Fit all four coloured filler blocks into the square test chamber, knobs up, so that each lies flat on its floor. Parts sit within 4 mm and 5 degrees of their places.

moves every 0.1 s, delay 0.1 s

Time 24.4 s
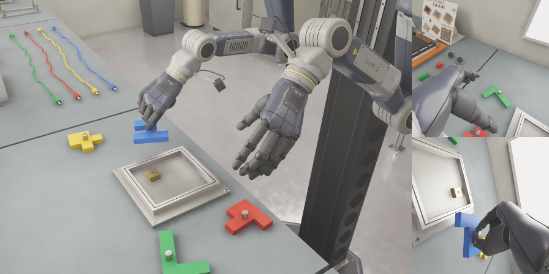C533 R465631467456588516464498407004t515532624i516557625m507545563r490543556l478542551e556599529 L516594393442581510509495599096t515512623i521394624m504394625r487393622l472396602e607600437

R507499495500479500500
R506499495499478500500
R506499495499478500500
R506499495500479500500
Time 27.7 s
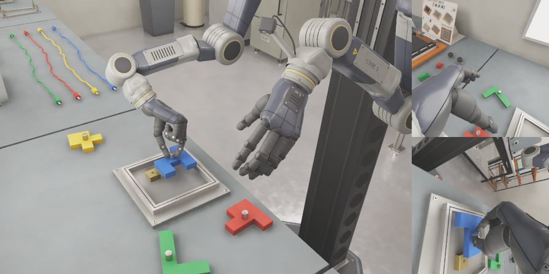C533 R480639448505588453600495502004t515532624i516557625m507545563r490543556l478542551e513592510 L516594393442581510509495599096t515512623i521394624m504394625r487393622l472396602e608600437

R503501503498501500500
R502501502
R501501501
R501502501
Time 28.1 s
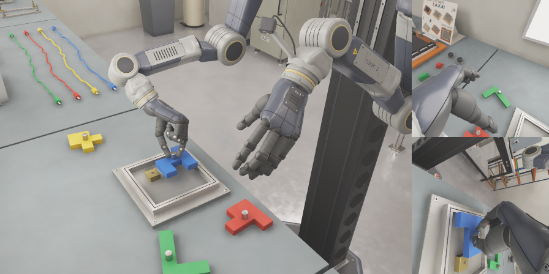C533 R480640448504587451600496501004t515532624i516557625m507545563r490543556l478542551e514592510 L516594393442581510509495599096t515512623i521394624m504394625r487393622l472396602e607600437

R501502501
R501503501
R501504501t502509498
R501504501
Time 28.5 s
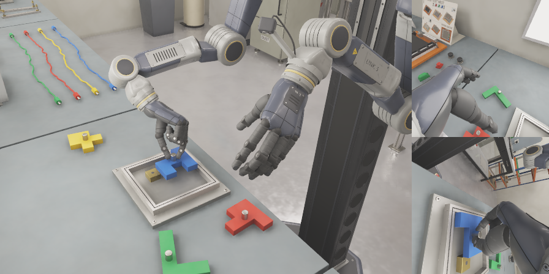C533 R480641448504587451600496501004t515532624i516557625m507545563r490543556l478542551e514592511 L516594393442581510509495599096t515512623i521394624m504394625r487393622l472396602e607600437

R501505501
R501506501
R501505500
R501503500
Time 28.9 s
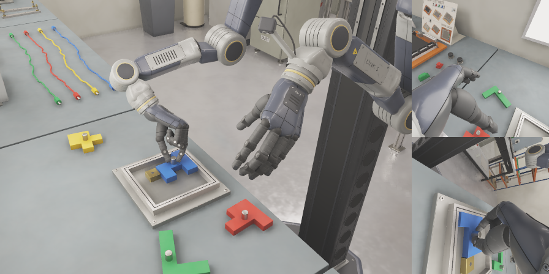C533 R481644448504587451600496501004t516532624i516557625m507545563r490543556l478542551e514592510 L516594393442581510509495599096t515512623i521394624m504394625r487393622l472396602e607600437

hold
hold
R501500501t501508498i501493498 L509500492500503500500
Rt500503499i500498499 L518500482500506500500
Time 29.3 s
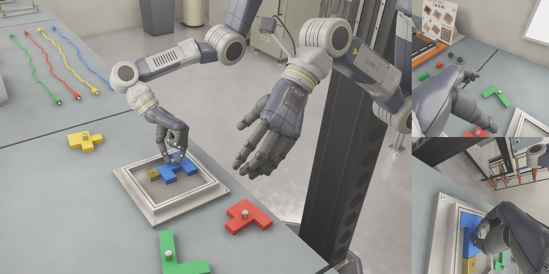C533 R481645448504587451600496501004t516532624i516557625m507545563r490543556l478542551e514592510 L516594393442581510510495599096t515512623i521394624m504394625r487393622l472396602e608600438

Rt500499500i500501500 L527500473500509500500
R501498500t501497500i500502500 L533499467500511500500
R504488497t501496500i500503500 L536499464500512500500
R508478493t500496500i499504500 L536500463500513500500
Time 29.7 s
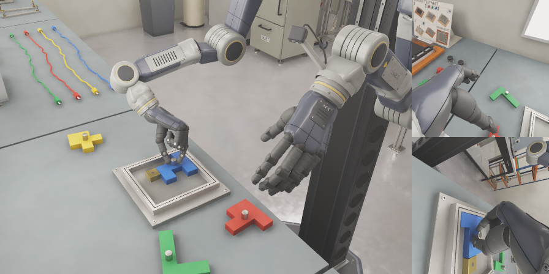C533 R481644448504587451600496501007t516530624i516559625m507545563r490543556l478542551e514593510 L528594380444581519524494597096t515512623i521394624m504394625r487393622l472396602e607599441

R519477483500501500500t499496500i499506500m500498503r500498503l501498502 L536499463500513500500
R531482472501502501500t499498500i499506500m500497505r500499503l501497503 L536499463500513500500
R537490466501503501500t499496500i499508500m500500506r500498506l501498506 L535499463499513500500
R539496464501503501500m500500504r500499503 L534499464499513500500
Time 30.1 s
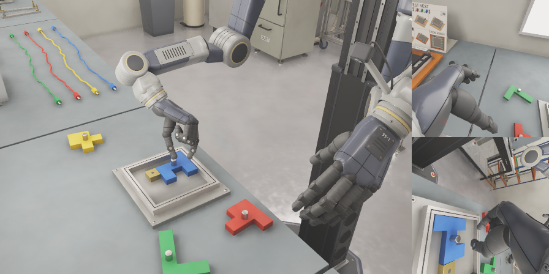C533 R490635439502588452600497499013t515526624i515566625m507542567r490542559l479539553e520594509 L544594364449581530543494590096t515512623i521394624m504394625r487393622l472396602e595599429

R539499464501503501500t500497500l500500503 L531499469500511500500
R539500464m500500502r500500502l500500502 L526499475500509500500
R539500465500502501500m500500502l500500502 L520499481499507500500
R537501466500503501500m500500502r500500502 L514499487499505500500
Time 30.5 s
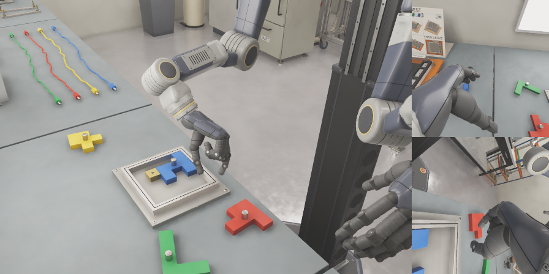C533 R508635422499589454600498495019t515523624i515571625m507543570r490541562l478539558e524595505 L557594350453580537557495582096t515512623i521394624m504394625r487393622l472396602e590596413

R532505470500503501500m500500502r500500502 L508499494500503499500
R527510476m500500502r500500502
R517514485500501500500m500500502
R508514493r500499501
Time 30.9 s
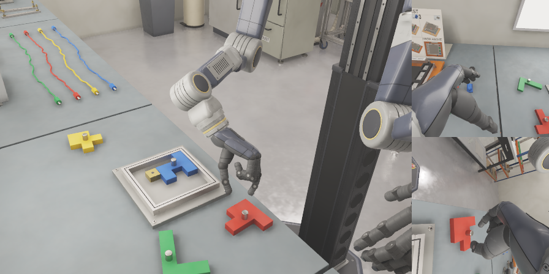C533 R521638409497589455600500492019t515523624i515571625m507543573r490541565l478539559e525594501 L560594348455580539560495580096t515512623i521394624m504394625r487393622l472396602e589595410

R503509498m499501502r500499501
hold
hold
Rl500500501
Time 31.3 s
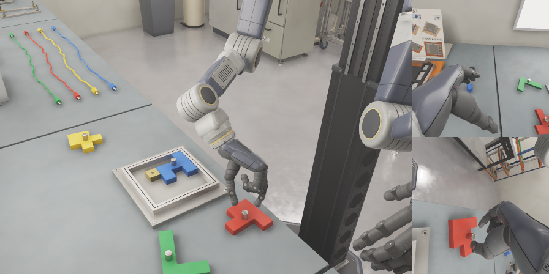C533 R522642408497589455600500491020t515523624i515571625m506544574r490540566l478539559e525594500 L560594348455581539560495580096t515512623i521394624m504394625r487393622l472396602e589595410

hold
hold
R499500502
L500499502
R500499502
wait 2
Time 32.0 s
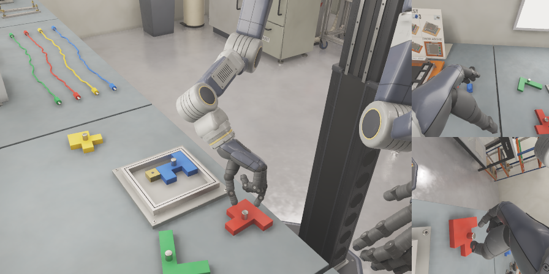C533 R522642408497589455600499492020t515523624i515571625m506544574r490540566l478539560e525594500 L560594348455581539560495580096t515512623i521394624m504394625r487393622l472396602e589595410

R500505499500500501500
R500510496
R501510495
R501509496t500503500i500496500
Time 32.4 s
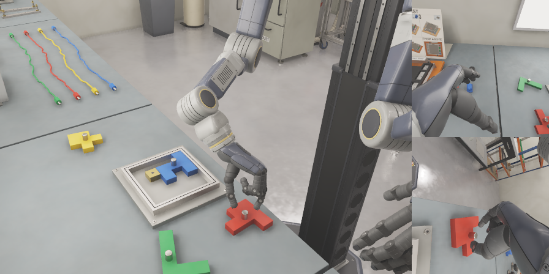C533 R522645407496589455600500492020t515523624i515571625m506544574r490540566l478539560e525593499 L560594348455581539560495580096t515512623i521394624m504394625r487393622l472396602e589595410

R500507497m500500499l501500499
R500504499i500497500m501500500l501500500
R500502500t500503499i500497499
Rt501507499i501492498m500500498r500501498l500500498
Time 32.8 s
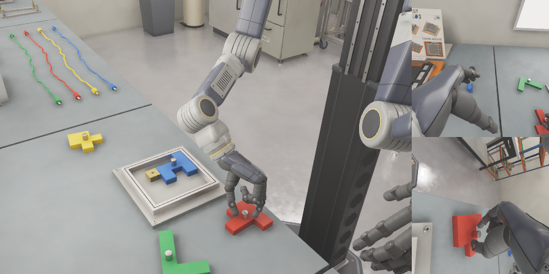C533 R522648405496589455600500492015t515525624i515568625m506543574r490540566l479539560e524593497 L560594348455581539560495580096t515512623i521394624m504394625r487393622l472396602e589595410

Rt500501500i500498500m499500500r500501500l500500499
Rt500503500i500496500m500500499r500500499l500500499
Rt499501501i499499501m500500502r500500501l500500501
Ri500497501m500500501
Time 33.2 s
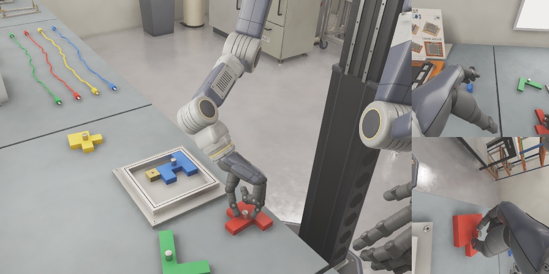C533 R522648405496589455600500492008t515530624i515563625m506543573r490540565l479539559e524593497 L560594348455581539560495580096t515512623i521394624m504394625r487393622l472396602e589595410

Rt499503501i500497501r500500501
Rt500504500i501495500
Rt500505500i501493500
Rt501501500i501493500
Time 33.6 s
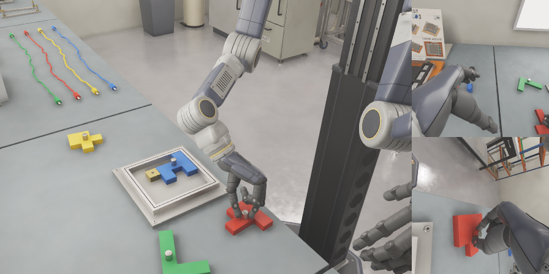C533 R522648405496589455600500492004t515532625i516559626m506543574r490540566l479539559e524593497 L560594348455581539560495580096t515512623i521394624m504394625r487393622l472396602e589595410

Rt501504499i501495498
Rt501509497i501492496m500500498r500500498l500500498
Rt501515495i502490495m500500497r500500497l501500497 L500499502
R500498501t501513496m500500497
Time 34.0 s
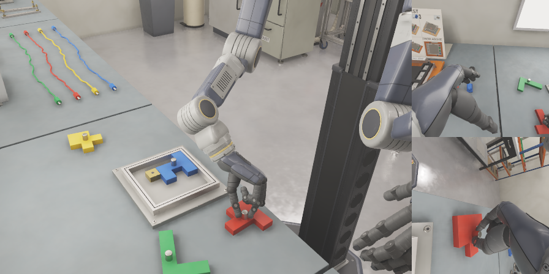C533 R522648405496589455600500491003t515533624i516558625m506543572r490540564l479539558e524593497 L560594348455581539560495580096t515512623i521394624m504394625r487393622l472396602e589595410

R501494502i502488496m500500497r500500497l501501497
R501489502m500500497r500500497
R500482502m500500497l500500498
R500477501m500500497r500500497l500500498
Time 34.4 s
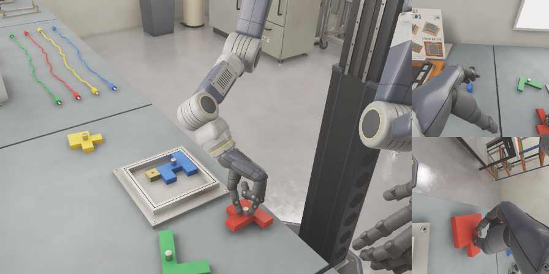C533 R522643405496589455600500492002t515534624i516558626m506544569r490540561l479540555e524593498 L560594348455581539560495580096t515512623i521394624m504394625r487393622l472396602e589595410

R500479501
R500483501m500500497r500501497l500501498
R500490501
Rm500500497l500501498
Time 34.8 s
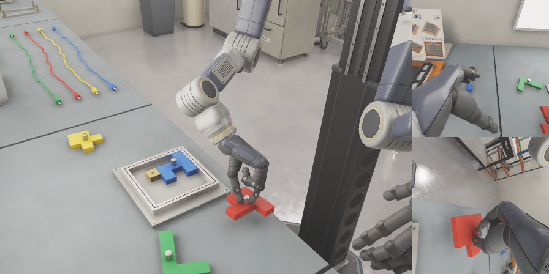C533 R522636405496589455600500491003t515534624i516558626m506544566r490541558l479541552e524593498 L560594348455581539560495580096t515512623i521394624m504394625r487393622l472396602e589595410

Rr499501498
hold
R501498502500501500500m500501499r499501499l500501500
R499490504500503500500
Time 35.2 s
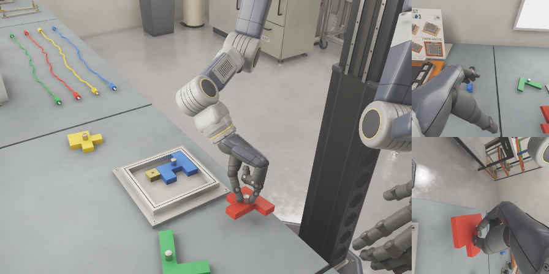C533 R522636405496589455600500491003t515534624i516558626m506544564r490542556l478541551e524593498 L560594348455581539560495580096t515512623i521394624m504394625r487393622l472396602e589595410

R496483506500506500500
R493485508500511500500
R491491510500516499500
R490496512501518499500
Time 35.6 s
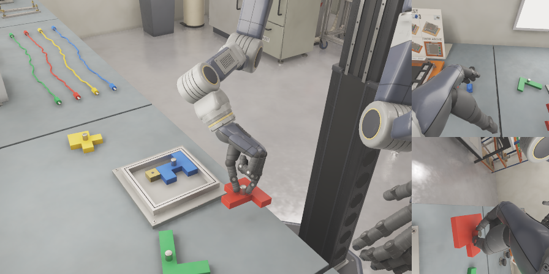C533 R519631408489589456597500475003t515534624i516558626m506545563r490542556l478542551e527595503 L560594348455581539560495580096t515512623i521394624m504394625r487393622l472396602e589595410

R489498512501518500500
R489499512501517500500
R489499511501517499500
R489499511500518499500
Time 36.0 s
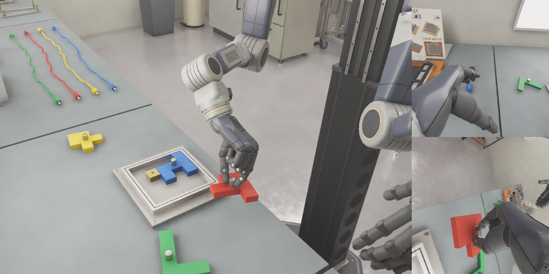C533 R513630413479590463586500450003t515534624i516558626m506545563r490542556l478542551e532598510 L560594348455581539560495580096t515512623i521394624m504394625r487393622l472396602e589595410

R489500512500518499500
R490499512501518499500
R489499511501518499500
R489499511500518499500
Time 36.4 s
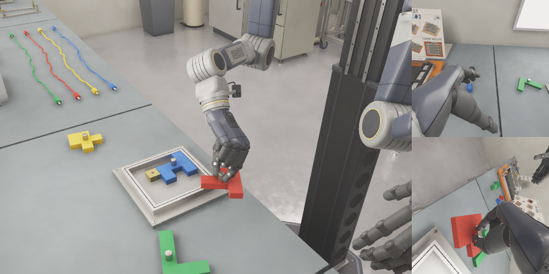C533 R508631418471591471569499427003t515534624i516558626m506545563r490542556l478542551e537599516 L560594348455581539560495580096t515512623i521394624m504394625r487393622l472396602e589595410

R489499512500518499500
R489499512500517499500
R489499511500517500500
R489499511500518500500
